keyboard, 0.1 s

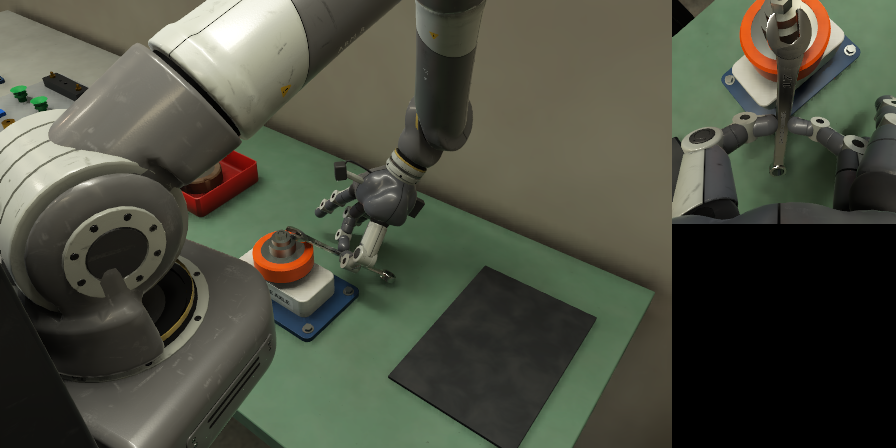R -5 665 725, -54 82 -17, -13 12 98, 10, tips 0 -19 157, 30 115 164, 0 14 158, -30 116 164. Base. Camera 727, -1 63 77, 100 2 0

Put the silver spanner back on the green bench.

> x10 index 0 -2 1
